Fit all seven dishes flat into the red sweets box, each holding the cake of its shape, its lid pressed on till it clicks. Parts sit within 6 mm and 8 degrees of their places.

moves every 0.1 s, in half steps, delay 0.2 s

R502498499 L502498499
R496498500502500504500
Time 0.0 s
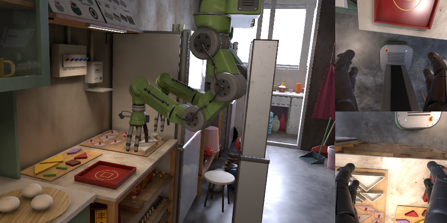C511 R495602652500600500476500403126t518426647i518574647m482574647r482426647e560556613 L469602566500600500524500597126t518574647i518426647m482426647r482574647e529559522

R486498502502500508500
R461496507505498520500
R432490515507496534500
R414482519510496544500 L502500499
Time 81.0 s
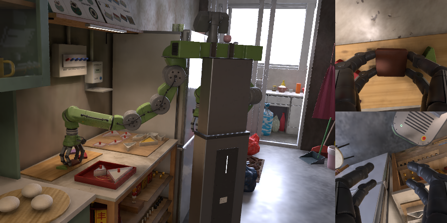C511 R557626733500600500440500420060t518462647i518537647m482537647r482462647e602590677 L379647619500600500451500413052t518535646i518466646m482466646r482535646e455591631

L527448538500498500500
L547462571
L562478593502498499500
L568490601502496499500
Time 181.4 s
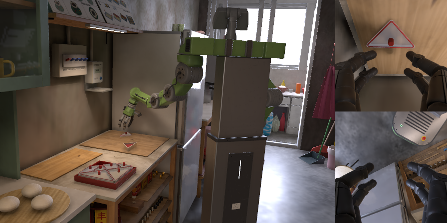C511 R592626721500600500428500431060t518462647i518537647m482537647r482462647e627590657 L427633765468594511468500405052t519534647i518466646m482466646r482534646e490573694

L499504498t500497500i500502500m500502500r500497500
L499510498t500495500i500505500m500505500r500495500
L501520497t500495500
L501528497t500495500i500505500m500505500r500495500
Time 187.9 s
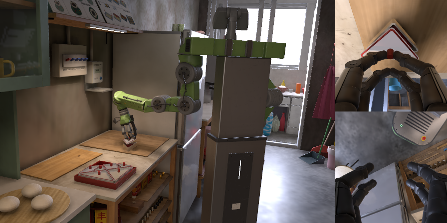C511 R592626721500600500428500431060t518462647i518537647m482537647r482462647e627590657 L448633691532594488533500594007t519509646i518486646m482493646r482503646e494571658

L503514501501496502500
L504516500
L502512499
L502512499
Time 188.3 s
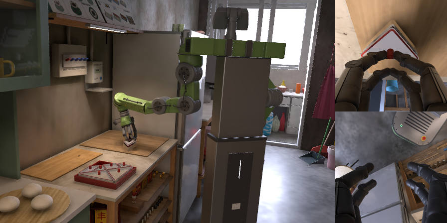C511 R592626721500600500428500431060t518462647i518537647m482537647r482462647e627590657 L449636692533594489530501595007t519510646i518486646m482493646r482503646e494574658

L502512499
L502512499
L504512498t500485493i500523489m500523487r500476486
L503514496t500482491i500527486m500527484r500472482
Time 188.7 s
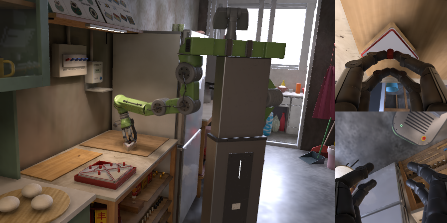C511 R592626721500600500428500431060t518462647i518537647m482537647r482462647e627590657 L449639692532594489530501596007t518510646i518486646m482493646r482503646e494576658

L503516496t500479488i500531482m500531480r500468478
Lt500476486i500535479m500535476r500465474
L504514498499500498500t501473484i500538475m500538472r500462470
Lt501471482i500541472m500541468r500459466
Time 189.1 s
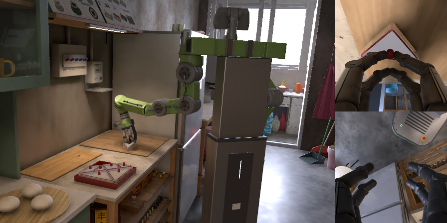C511 R593626720500600500428500431060t518462647i518537647m482537647r482462647e627590657 L449639692532594490529500596007t518509646i518486646m482493646r482503646e494577658

hold
L501506497
L501492497
L500468496499496498500
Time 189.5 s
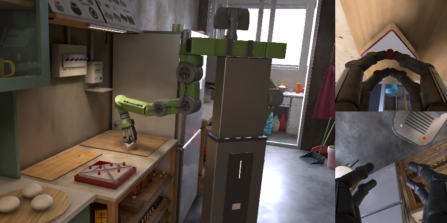C511 R593626720500600500428500431060t518462647i518537647m482537647r482462647e627590657 L449639692531595490529500596006t518509645i518487645m482494646r482503646e494577658

L498438492500488500500t500473484i500539475m500538472r500461470
L498432481500470500500t499473483i500540474m500539470r500460468
L495446467499448498500t499471482i500541472m500540468r500459466
L491468458499432498500
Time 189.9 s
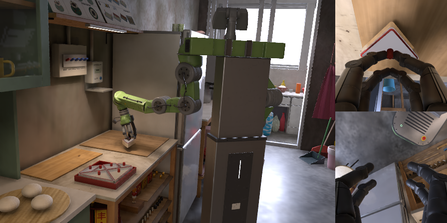C511 R592626721500600500428500431060t518462647i518537647m482537647r482462647e627590657 L448631691532594492522500597006t519509645i518487645m482494646r482503646e495573657

L489486454500424500500
L489496454500422500500
L489498454500422500500
L489498454500422500500
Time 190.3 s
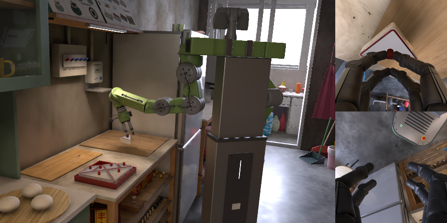C511 R592626720500600500428500431060t518462647i518537647m482537647r482462647e627590657 L446625683532594510471500596006t518509645i518487645m482494645r482503646e497573650

L492500455500422500500
L492500455500422500500
L492498455500422500500
L490498456500422500500
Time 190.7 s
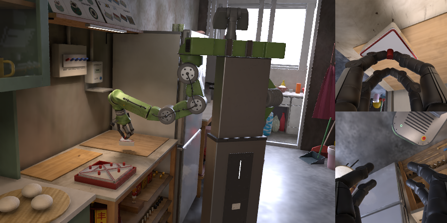C511 R592626721500600500428500431060t518462647i518537647m482537647r482462647e627590657 L443625675523594525426500568006t518509645i518487645m482494645r482503646e503583643

L490498456499422498500
L491498458499422498500
L491498458500420500500
L491498458500422500500
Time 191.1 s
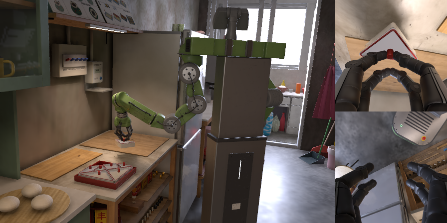C511 R592626720500600500428500431060t518462647i518537647m482537647r482462647e627590657 L440625664503594534400500507006t518509645i518487645m482494645r482503646e509594639

L491498458500422500500
L492498460500420500500
L490498460500420500500
L490498460499422498500
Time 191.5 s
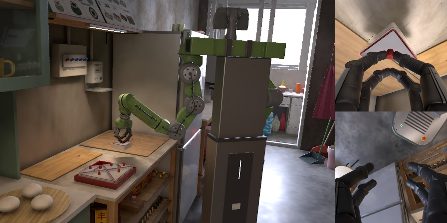C511 R592626720500600500428500431060t518462647i518537647m482537647r482462647e627590657 L438625656485594531410500456006t518509645i518487645m482494645r482503646e515603637

L490498460499422498500
L489498459498420501500
L490498460498420501500
L490498460500422500500
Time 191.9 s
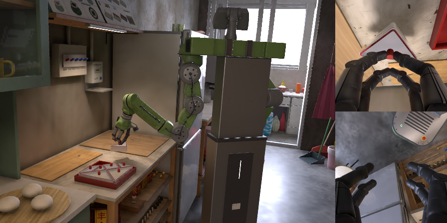C511 R592626720500600500428500431060t518462647i518537647m482537647r482462647e627590657 L434625646470594515457501410006t518509645i518487645m482494645r482503646e519606637

L488500461500422500500
R502500499 L487500459500420500500t501471482i499541472
L487498459500420500500i499541472
L487498459500420500500i499541472
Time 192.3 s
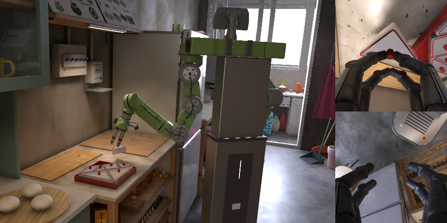C511 R592626720500600500428500431060t518462647i518537647m482537647r482462647e627590657 L431625636466594495516500401006t518509645i518487645m482494645r482503646e519607637

L486498460500422500500i499541472
L486498460500422500500i499541472
L487498459500422500500i499541472
L487498459500422500500i499541472
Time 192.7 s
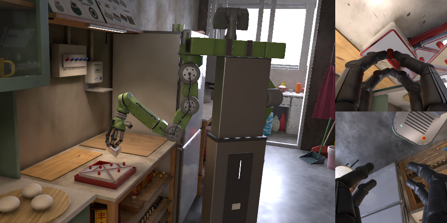C511 R592626720500600500428500431060t518462647i518537647m482537647r482462647e627590657 L428625627475594477569501428006t519509645i518487645m482494645r482503646e512605638

L487498458500420500500i499541472
L487500458500422500500i499541472
L485500459500422500500i499541472
L487502458500424500500i499541472
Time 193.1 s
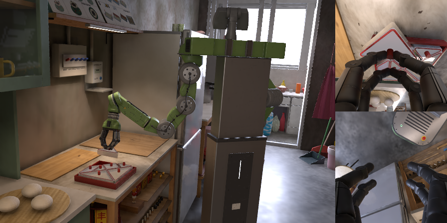C511 R592626720500600500428500431060t518462647i518537647m482537647r482462647e627590657 L426626619490594468596500473006t519509645i518487645m482494645r482503646e500602638

L487502459498426501500i499541472
L491502467498440501500i499541472
L494500478501464502500i499541472
L500500491501482502500i499541472
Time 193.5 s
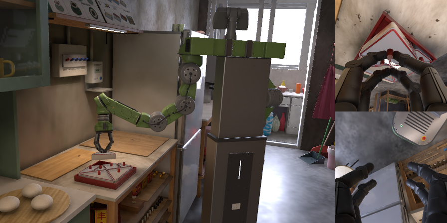C511 R592626720500600500428500431060t518462647i518537647m482537647r482462647e627590657 L423627610511594468595500531006t519509645i518487645m482494645r482503646e489592635

L503498496i499541472
Li499541472
hold
hold
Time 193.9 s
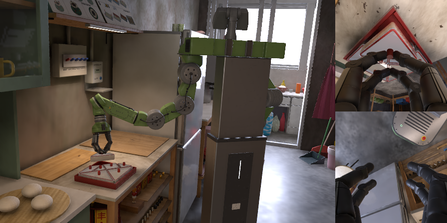C511 R592626720500600500428500431060t518462647i518537647m482537647r482462647e627590657 L422627607516594470588500548006t519509645i518487645m482494645r482503646e486588633

hold
L501500502500498500500
L501504502500496500500
L503512501500494500500e496500502
L503518501500494500500
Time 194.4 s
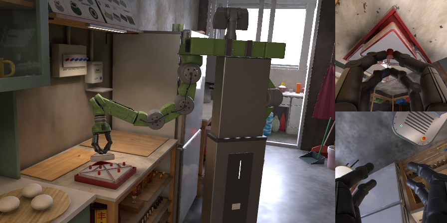C511 R592626720500600500428500431060t518462647i518537647m482537647r482462647e627590657 L422627607516594470588500548006t519509645i518487645m482494645r482503646e486588633

L503520501
L503520501
L502518499
L502518499
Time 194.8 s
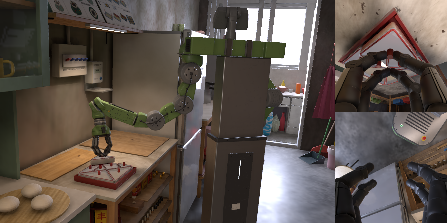C511 R592626720500600500428500431060t518462647i518537647m482537647r482462647e627590657 L422632607518594471586500551006t519509645i518487645m482494645r482503646e486590633

L503520501
L503518501
L502514499
L502510499
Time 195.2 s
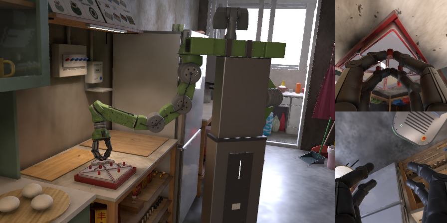C511 R592626720500600500428500431060t518462647i518537647m482537647r482462647e627590657 L422637607518594471586500551006t519509645i518487645m482494645r482503646e486592633

hold
hold
hold
hold
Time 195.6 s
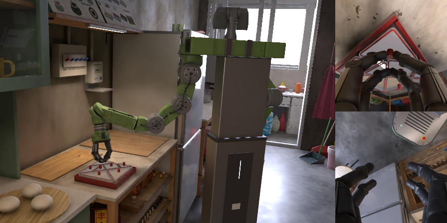C511 R592626720500600500428500431060t518462647i518537647m482537647r482462647e627590657 L422639607518594471586500551006t519509645i518487645m482494645r482503646e487594633

hold
hold
L503498501
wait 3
Lt500485492i500524489m500523487r500476486
L502496499t500501500i500501500m500501500r500499500
Li500499500m500499500r500501500
Lt500501500i500499500m500499500r500501500
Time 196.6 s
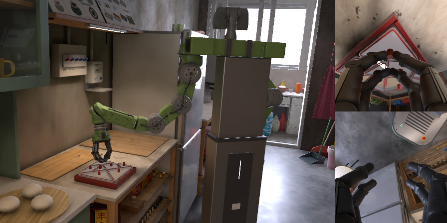C511 R592626720500600500428500431060t518462647i518537647m482537647r482462647e627590657 L422639607517594471586500551006t519509645i518487645m482494646r482503646e487594633

Lt500501499i500499499m500499499r500501499
L503494501t500502499i500498499m500498499r500502499
L503484501t500509500i500491500m500490500r500512500
L503472501t500515501i500485500m500484500r500520500
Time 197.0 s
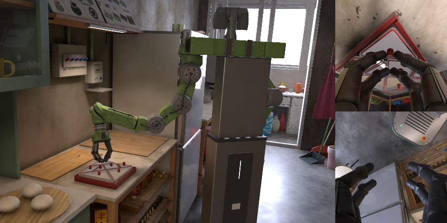C511 R592626720500600500428500431060t518462647i518537647m482537647r482462647e627590657 L422639607517594471586500551011t519512646i518484646m482491646r482506647e487594633

L505448511500502500500t500518501i500482501m500480501r500523500
L507430528503506501500t500518501i500481501m500480501r500522500
L514438562508514503500i500488500m500485500r500515500
L522456594513520505500i500495500m500491500r500509500
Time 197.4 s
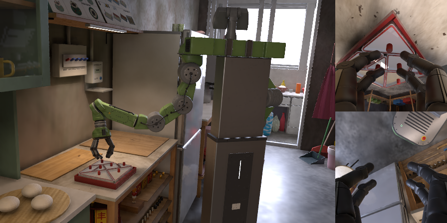C511 R592626720500600500428500431060t518462647i518537647m482537647r482462647e627590657 L422632609517594470586500551039t519526646i518471646m482477646r482522646e487591634

L525478610514522507500i500501500
L525492619516524506500
L525500619518524505500
L525502619520524504500
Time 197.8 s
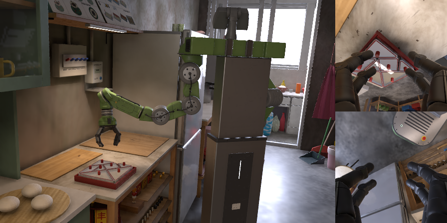C511 R592626720500600500428500431060t518462647i518537647m482537647r482462647e627590657 L426622627509597476592501538061t519538647i518460647m482463647r482537646e494583639

L524504617519526502500
L523504619519526502500
L523506615519524502500
L523504604516522501500
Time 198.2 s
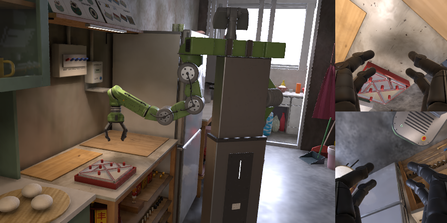C511 R592626720500600500428500431060t518462647i518537647m482537647r482462647e627590657 L430623650503599486597500523060t519538647i518462647m482462647r482538646e500585644

L517502574513516500500
L510502544509510500500
L505500520
hold
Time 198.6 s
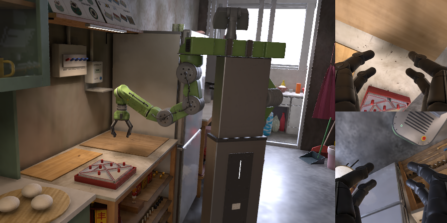C511 R592626721500600500428500431060t518462647i518537647m482537647r482462647e627590657 L435624675500600497600500505060t519538647i518462647m482462647r482538646e501588648

hold
hold
hold
hold
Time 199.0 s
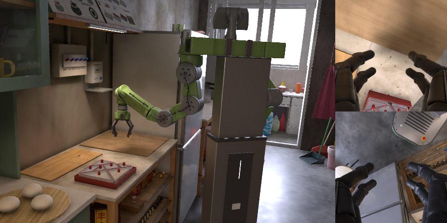C511 R592626721500600500428500431060t518462647i518537647m482537647r482462647e627590657 L436624677500600499600500503060t519538647i518462647m482462647r482538646e501589649

hold
hold
hold
hold
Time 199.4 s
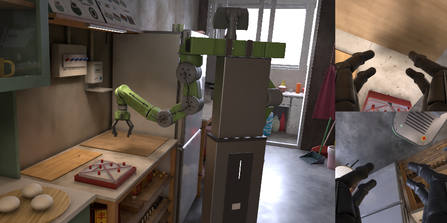C511 R592626721500600500428500431060t518462647i518537647m482537647r482462647e627590657 L436624677500600499600500503060t519538647i518462647m482462647r482538646e501589649

hold
hold
hold
hold
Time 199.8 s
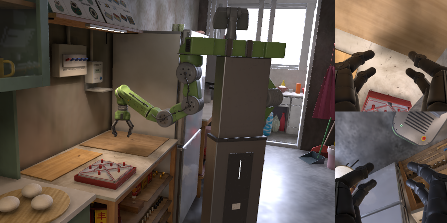C511 R592626721500600500428500431060t518462647i518537647m482537647r482462647e627590657 L436624677500600499600500503060t519538647i518462647m482462647r482538646e501589649

done
